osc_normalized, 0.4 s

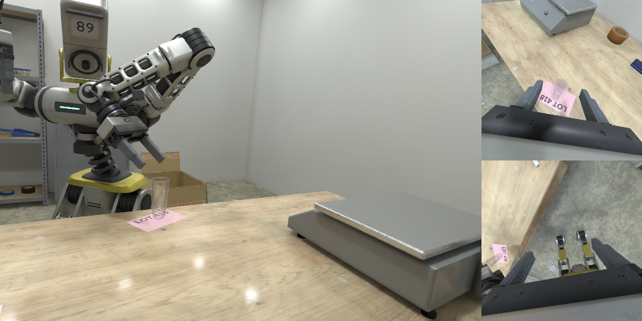R 401 45 280, 0 0 -100, 0 -100 0, 110. L 304 401 144, 4 77 -64, 100 -6 0, 71. Camera 935 765 298, -96 -22 -19, -24 97 9

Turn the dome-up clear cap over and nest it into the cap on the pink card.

[0.000, 0.000, 0.000, 0.000, 0.000, 0.000, -1.00, -0.013, -0.188, 0.423, -0.002, -0.003, 0.005, -0.41]
